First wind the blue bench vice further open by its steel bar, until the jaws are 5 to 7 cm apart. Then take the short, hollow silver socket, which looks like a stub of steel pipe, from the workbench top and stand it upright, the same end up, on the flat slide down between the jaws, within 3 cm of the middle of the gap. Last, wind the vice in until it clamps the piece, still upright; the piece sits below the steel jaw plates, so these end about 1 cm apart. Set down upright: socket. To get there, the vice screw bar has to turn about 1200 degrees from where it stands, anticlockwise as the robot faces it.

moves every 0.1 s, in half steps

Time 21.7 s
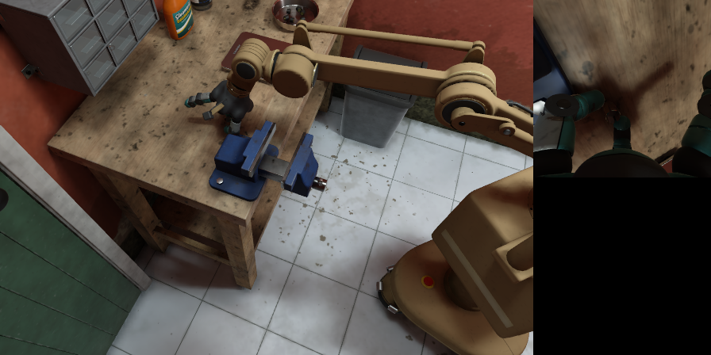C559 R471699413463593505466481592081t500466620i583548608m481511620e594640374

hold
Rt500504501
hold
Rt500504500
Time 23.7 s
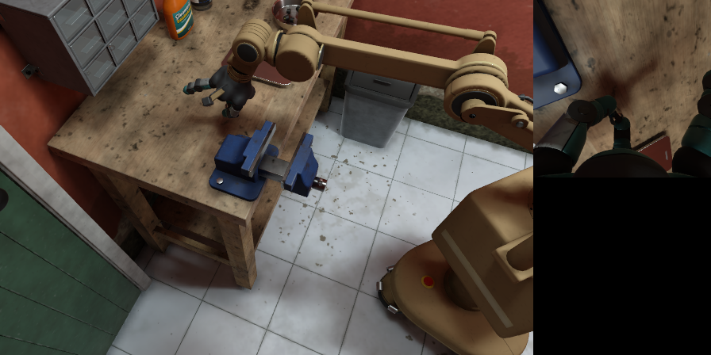C559 R473684413463593506467481593074t500480621i583548608m478513622e596634374

R512402489507512499500t500499499
R523412467510514499500t500503498
R535430444510516499500t500506498
R546452423510516499500
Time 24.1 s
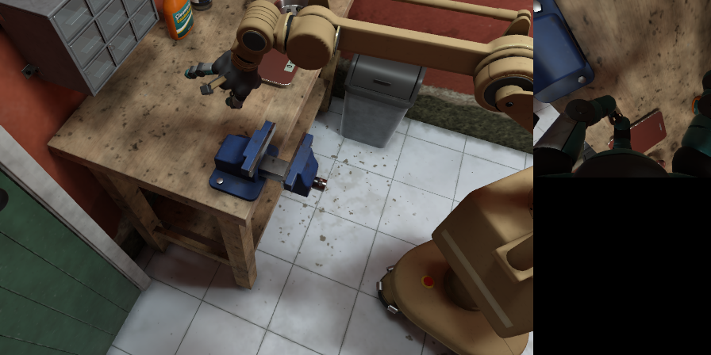C559 R478667404465592516477475594073t500481620i583548608m478513622e601619368

R552470415509516497500
R553480411509516497500t500503500
R553484411510514496500t500503499
R550490416507512496500
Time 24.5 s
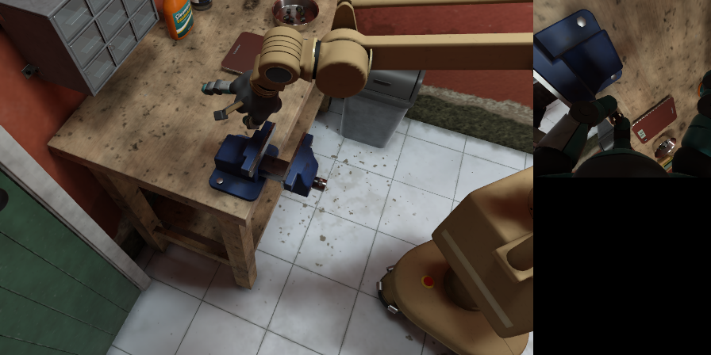C559 R490663385469591526487469594072t500482621i583548608m478513622e612602356

R543496426504510496500t500504497
R535502441503506497500
R527508453
R524512464
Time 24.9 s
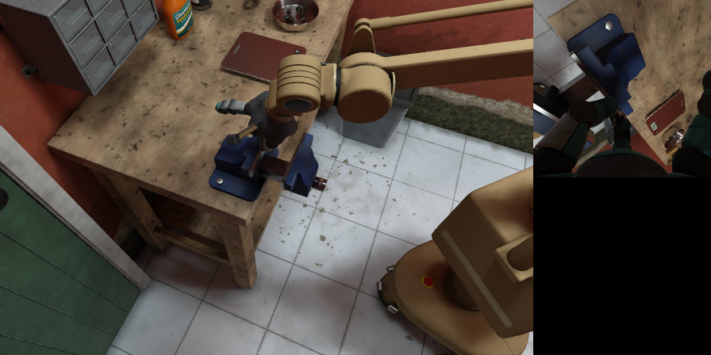C559 R496664374471591529490467594072t500483619i583548608m477513622e619595350

R519512471
R509506483
R503502494
hold
